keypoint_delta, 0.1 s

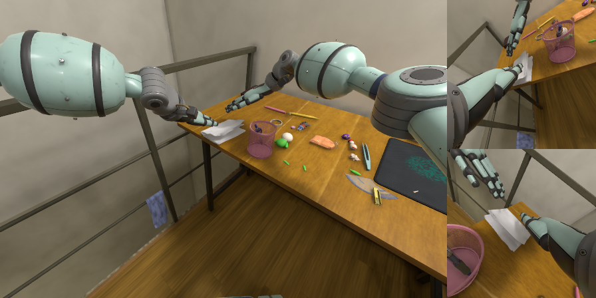R 103 327 586, 0 100 -8, -89 4 46, 27, tips 55 104 74, 26 139 102, 4 153 102, -17 141 101. L -84 321 430, -1 100 -2, -38 -2 -93, 30, tips 55 -104 74, 27 -144 96, 5 -153 102, -18 -144 98. Camera 1125, 0 63 78, 100 0 0

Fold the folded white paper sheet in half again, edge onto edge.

R500501499504500498496501503t501500500i500501500m500500500r500500500 L499501501502500504499500496t500500500i500500500m500500500r500500500
